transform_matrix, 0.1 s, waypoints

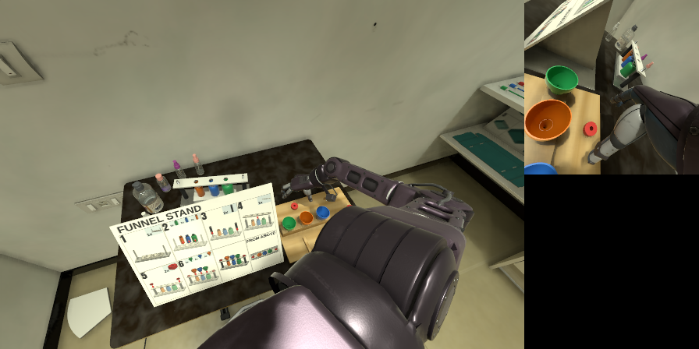R 313 -417 86, 0 0 -100, 81 58 0, 81, tips 13 -10 103, 20 87 105, 5 89 105, -8 34 55, -18 33 50. Base. Head -42 52. Camera 105 -54 743, 45 -41 -79, -68 -74 0
matrix: -0.585 0.811 0.003 0.313 0.811 0.585 -0.003 -0.417 -0.004 0.000 -1.000 0.086; gripper: 0.081; thumb: 0.013 -0.010 0.103; index: 0.020 0.087 0.105; middle: 0.005 0.089 0.105; ring: -0.008 0.034 0.055; little: -0.018 0.033 0.050
base: 0.000 0.000 0.000
head: -0.741 0.914

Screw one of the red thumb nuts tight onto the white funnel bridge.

matrix: -0.585 0.811 0.003 0.313 0.811 0.585 -0.003 -0.417 -0.004 0.001 -1.000 0.076; gripper: 0.063; thumb: 0.013 0.004 0.104; index: 0.020 0.075 0.105; middle: 0.005 0.077 0.105; little: -0.018 0.032 0.050
base: 0.001 0.001 0.000
head: -0.724 0.912
